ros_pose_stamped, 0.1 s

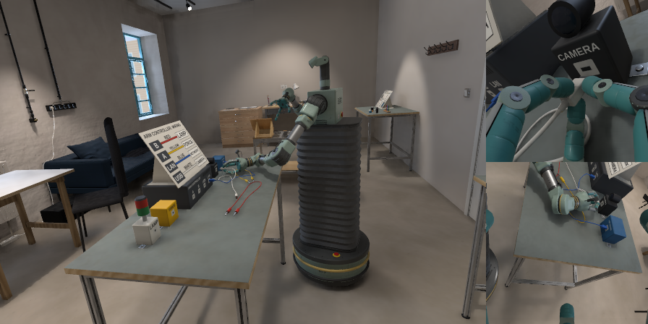R 379 -83 340, 3 87 -49, 100 -4 1, 142, tips 0 -82 147, 71 41 147, -71 41 147. L 560 459 52, 68 73 -7, 73 -69 -4, 17, tips 0 25 146, 11 5 143, -11 5 143. Base. Camera -360 1867 546, 47 -84 -27, -88 -46 -9
right_pose: {position: {x: 0.3792, y: -0.0835, z: 0.3396}, orientation: {x: -0.620, y: -0.602, z: -0.365, w: 0.347}}
right_gripper: {position: 0.1421}
right_thumb: {thumb_x: 0.0000, thumb_y: -0.0818, thumb_z: 0.1467}
right_index: {index_x: 0.0707, index_y: 0.0408, index_z: 0.1467}
right_middle: {middle_x: -0.0707, middle_y: 0.0408, middle_z: 0.1467}
left_pose: {position: {x: 0.5603, y: 0.4591, z: 0.0516}, orientation: {x: -0.676, y: -0.278, z: -0.621, w: 0.283}}
left_gripper: {position: 0.0166}
left_thumb: {thumb_x: 0.0000, thumb_y: 0.0252, thumb_z: 0.1458}
left_index: {index_x: 0.0105, index_y: 0.0051, index_z: 0.1431}
left_middle: {middle_x: -0.0109, middle_y: 0.0049, middle_z: 0.1428}
base: {forward: 0.0000, left: 0.0000, turn_left: 0.000}

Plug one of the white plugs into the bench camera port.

right_pose: {position: {x: 0.3792, y: -0.0836, z: 0.3396}, orientation: {x: -0.619, y: -0.602, z: -0.366, w: 0.347}}
left_pose: {position: {x: 0.5651, y: 0.4622, z: 0.0500}, orientation: {x: -0.669, y: -0.296, z: -0.610, w: 0.305}}
left_gripper: {position: 0.0264}
left_thumb: {thumb_x: 0.0000, thumb_y: 0.0243, thumb_z: 0.1456}
left_index: {index_x: -0.0184, index_y: 0.0080, index_z: 0.1238}
left_middle: {middle_x: 0.0172, middle_y: 0.0084, middle_z: 0.1243}
base: {forward: -0.0001, left: 0.0000, turn_left: 0.000}
